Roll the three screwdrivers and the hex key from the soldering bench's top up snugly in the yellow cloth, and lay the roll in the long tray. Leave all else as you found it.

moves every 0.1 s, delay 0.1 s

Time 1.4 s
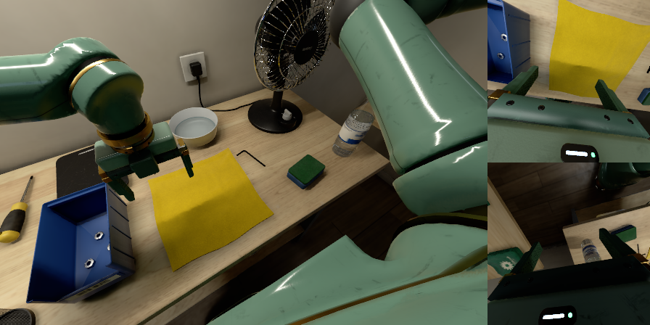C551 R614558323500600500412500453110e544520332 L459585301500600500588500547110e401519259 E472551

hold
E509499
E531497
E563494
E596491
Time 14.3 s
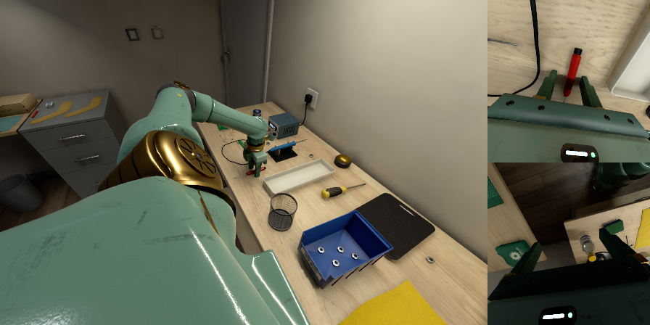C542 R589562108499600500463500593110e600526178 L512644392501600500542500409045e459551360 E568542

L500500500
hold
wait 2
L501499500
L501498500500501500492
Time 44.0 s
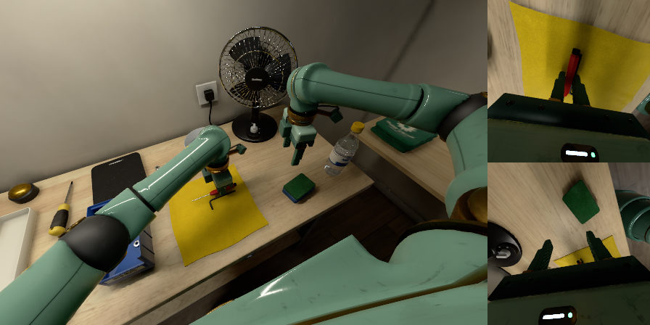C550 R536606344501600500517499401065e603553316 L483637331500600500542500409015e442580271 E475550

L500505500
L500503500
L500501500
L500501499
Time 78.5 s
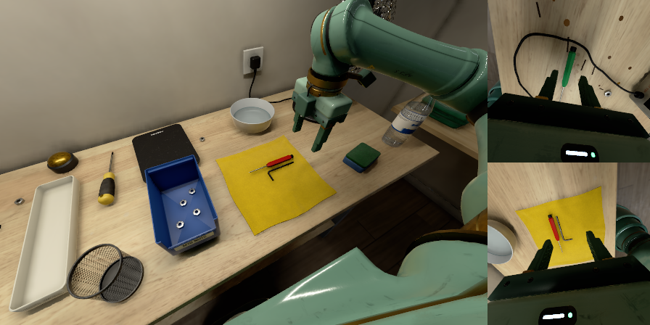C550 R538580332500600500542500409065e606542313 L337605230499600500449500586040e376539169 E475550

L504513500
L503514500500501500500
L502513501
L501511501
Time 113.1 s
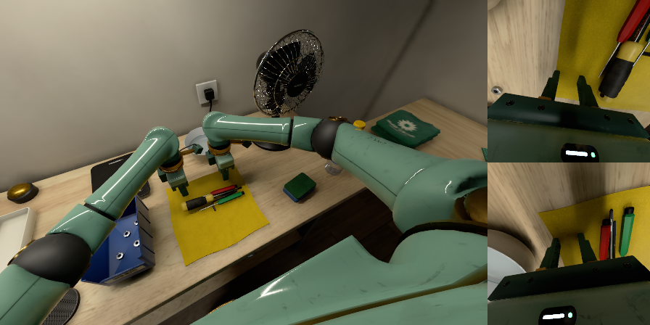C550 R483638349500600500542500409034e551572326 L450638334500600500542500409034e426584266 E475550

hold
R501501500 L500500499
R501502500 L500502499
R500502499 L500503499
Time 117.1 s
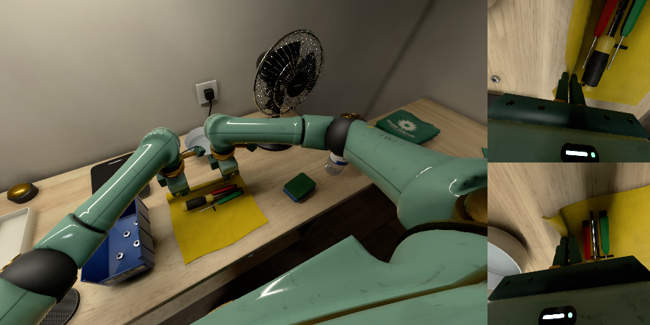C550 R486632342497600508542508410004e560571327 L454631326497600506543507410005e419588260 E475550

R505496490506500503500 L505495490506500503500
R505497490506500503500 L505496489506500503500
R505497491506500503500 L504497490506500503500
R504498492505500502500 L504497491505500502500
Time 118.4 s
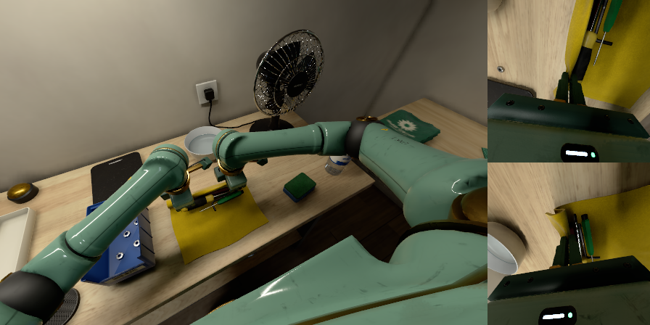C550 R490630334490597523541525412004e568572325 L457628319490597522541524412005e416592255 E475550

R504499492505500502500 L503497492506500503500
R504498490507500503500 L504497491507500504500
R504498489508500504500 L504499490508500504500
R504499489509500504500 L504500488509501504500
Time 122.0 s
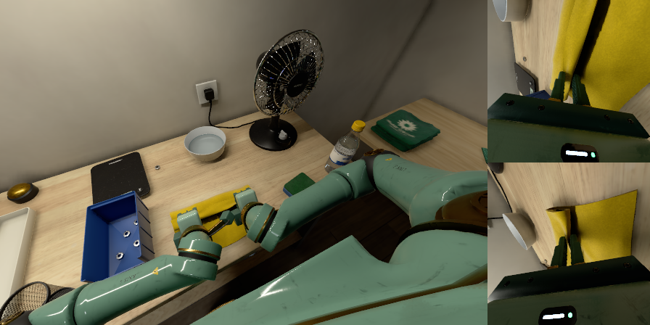C550 R497633319471572563530570435017e579586314 L464632305471572563530570435019e414601241 E475550

L500499498
hold
R500500499500500500504 L500499499500500500504
R500500498 L501499498
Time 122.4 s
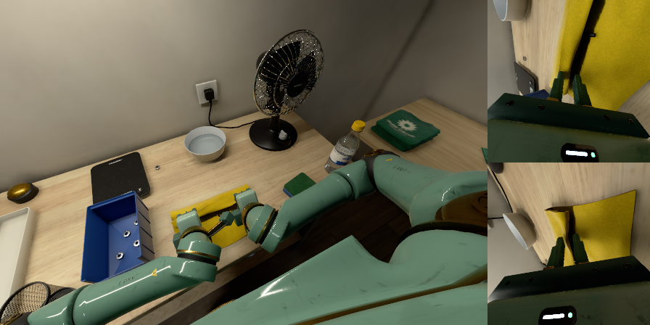C550 R497634319471572563530570435021e579586313 L464632304471572563531570435022e414601240 E475550

R500500497 L502500497
R501500496 L502500497
R502501495 L501500498
hold
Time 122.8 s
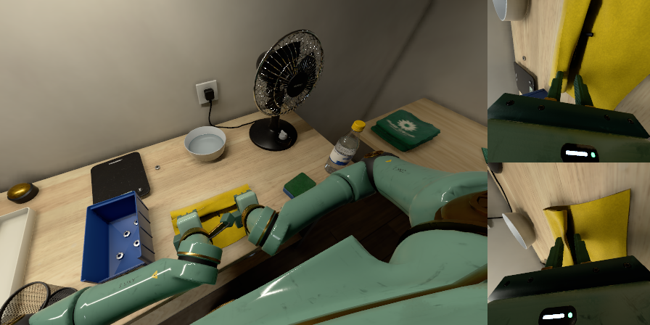C550 R497634317471572563530570435021e579587313 L465632303471572563530570435022e415602240 E475550

L500500499
hold
hold
hold
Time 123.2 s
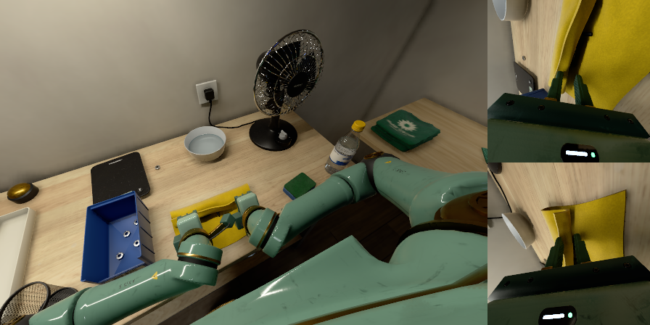C550 R498634317471572563530570435021e579587313 L465632303471572563531570435022e415602240 E475550

hold
hold
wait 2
R501499499497499498500 L501497499497499499500
R501499499495499497504 L502494497493500498500
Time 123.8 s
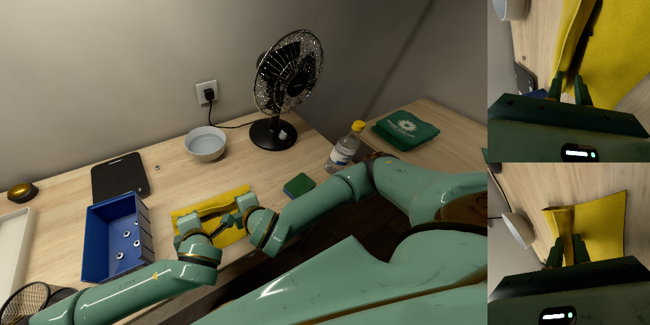C550 R498634317471573562531568434021e579586313 L465632303471573562531568434022e415603240 E475550

R501501498493500496500 L503490497491500496500
R501502496492500496505 L502487498490500495503
R501501495492500496500 L501486499489500495500
R502500495492500496503 L501486500488500495503
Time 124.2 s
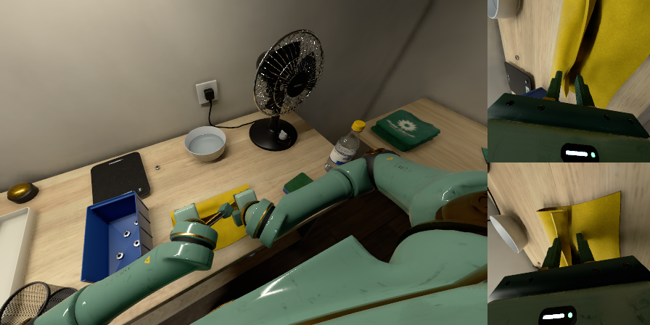C550 R498635316476581553535558427029e578585314 L466627302477583550535555424025e420605239 E475550

R503500494492500496500e498494506 L499487501488500495500e516503505
R504500493492500496504 L498488503488500495506e511498511
R504500493492500496500 L498489504488499494500e502490518
R504501492491500496506 L498491505488499494507e492483523
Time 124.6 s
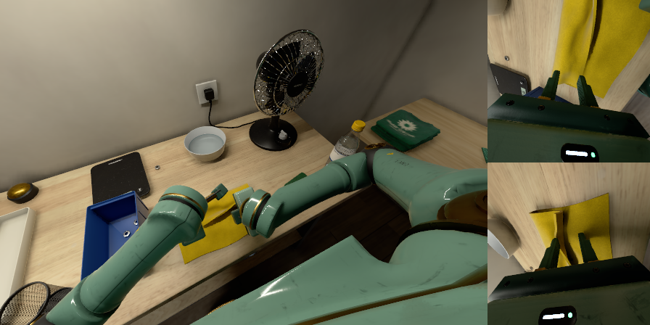C550 R500635313481588543538547420036e578583316 L465621303484593533539537416035e424603244 E475550

R504500491490500496500 L497494507489500495500e485478523
R504500491490501495504 L496497507489500495508e484478520
R504500491490501495500 L495498507490500495500
R504500491490500495506 L494500508491500496508e493487511
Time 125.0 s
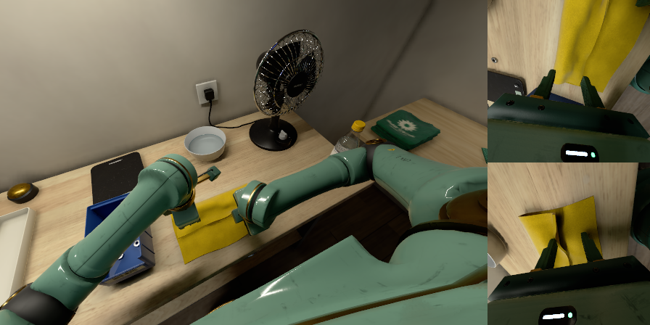C550 R501635309487595529540532414046e577581318 L463620306491598517542519411050e419595252 E475550

R504500491490500495500 L495501509492500496500
R504499491490500495505 L495501509493500496508e496489509
R504497491490500496500 L496501509493500496500
R503495492491500496505 L497501508494500497509e499491509
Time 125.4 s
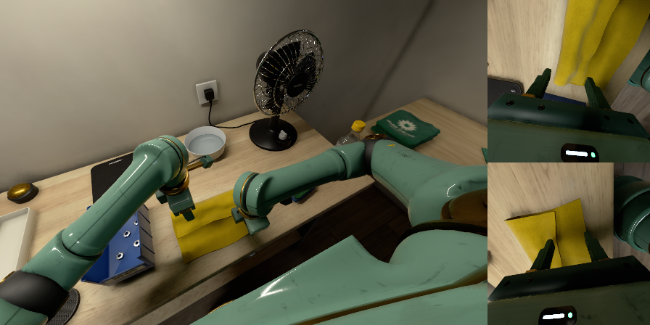C550 R503635305494599514542515411057e576579320 L461621310497600505543506410066e417590257 E475550

R503492493492500496500 L497501507495500497500
R502489494492500496504 L497501506496500498506e498493505
R501486497493500497500 L497502505
R501486499495500498504 L498502505500500500505e498496503
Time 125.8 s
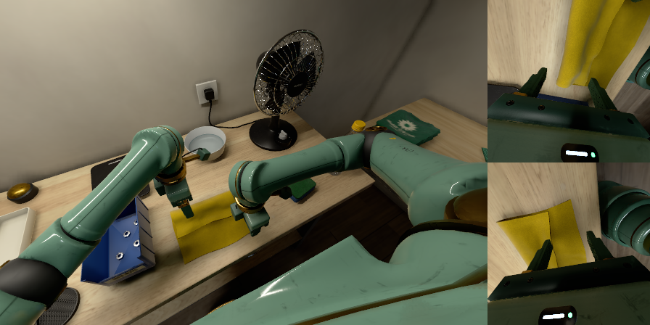C550 R504630303499600502542502409066e574575322 L460621313500600499543499409080e417587259 E475550

R501489499 L499501504
R500493500 L499501503e497495502
R499496500
hold
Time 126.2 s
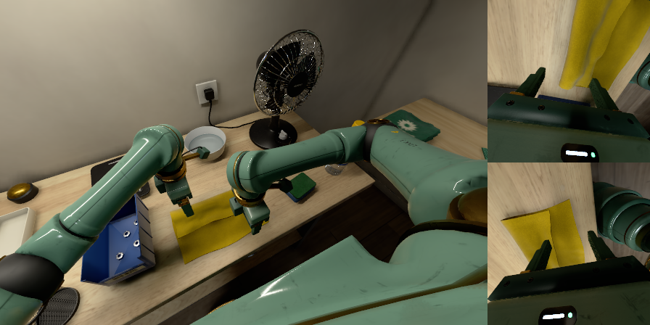C550 R504627303500600500542500409070e573572324 L459622315500600499542500409085e416585260 E475550

hold
L500499500
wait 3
L499499499
hold
hold
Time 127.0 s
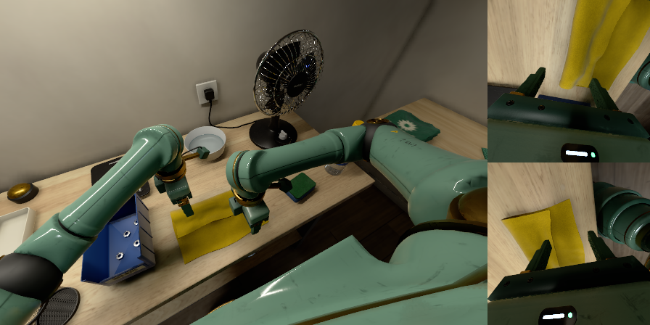C550 R504627303500600500542500409070e573572324 L459622315500600499543500410085e416585260 E475550

hold
R498498503500500500504 L502501498500500500504
R495496507500500500513 L504503496500500500511
R492496511 L505505494
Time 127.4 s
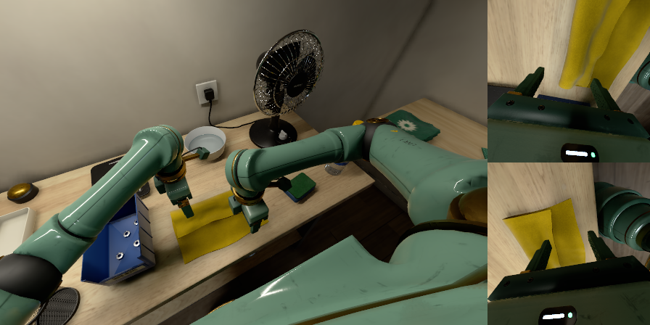C550 R503626304500600500542500409083e572572324 L460623314500600499543500410096e416586260 E475550

R490496514500500500511 L506506493500500500510
R488496517 L506508492
R488498519500500500510 L506509492500501499503
R489499519 L504510495
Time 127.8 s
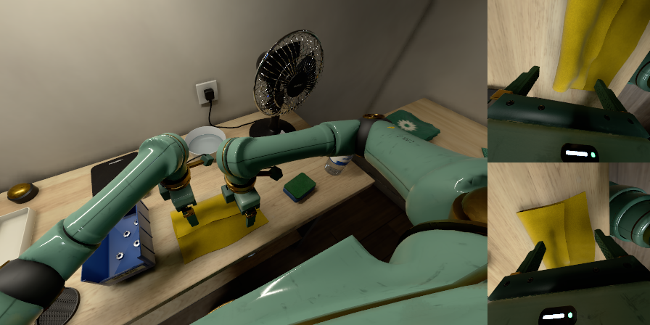C550 R498625312501600500542500409104e569570326 L462626311500600500542499409109e416589258 E475550

R490501518500501500503 L501510497
R491506519 L500511498
R492511519501500500500 L501512498
R495515513e496513495 L502513499
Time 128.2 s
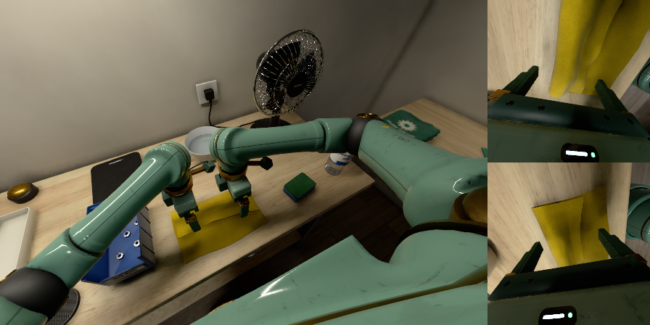C550 R494627321501600500542499409107e566571326 L463631310501600499542499409109e418592256 E475550

R498517506 L501513499
R499518502 L501512499e506509493
R499516499 L500510500
R500513499 L499508500
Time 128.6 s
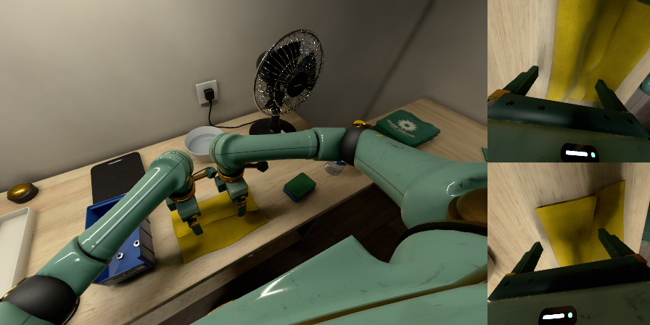C550 R493635322501600500542500409107e565577323 L463637310501600499542499409109e420595253 E475550

R500509500 L499506500
R500505500
hold
hold
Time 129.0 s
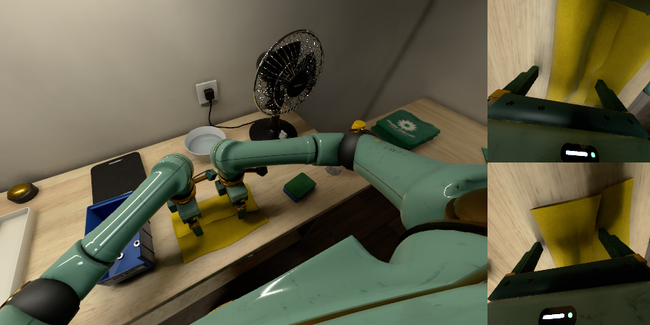C550 R493638322501600500542500409107e565578322 L463638310501600499542499409109e421596253 E475550

hold
L500500499
R500500499
L500501500
R500501499
hold
L501500499
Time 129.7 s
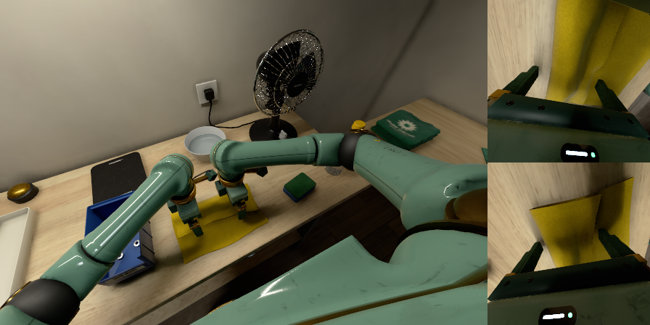C550 R493638322501600500542500409107e565578322 L463639310501600499542499409109e421596253 E475550

R500500500
hold
hold
R498500501500500501495 L499500501501499501495
